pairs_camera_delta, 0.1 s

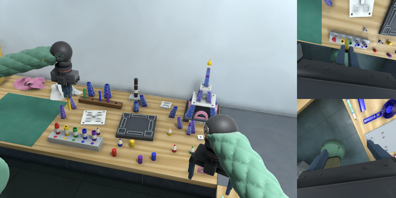R 188 257 919, -3 83 55, 88 29 -39, 110. L -360 -19 1328, -2 83 56, 97 14 -17, 11. Base. Camera 1767, 3 -83 -55

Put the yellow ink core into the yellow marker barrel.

R: position x=+0 y=+0 z=+0 rotation rx=-0.1 ry=+0.0 rz=+0.0 | L: position x=-20 y=+41 z=-4 rotation rx=-0.6 ry=-0.1 rz=+0.2 grip=-11 | base forward=+0 left=+0 turn_left=+0.0
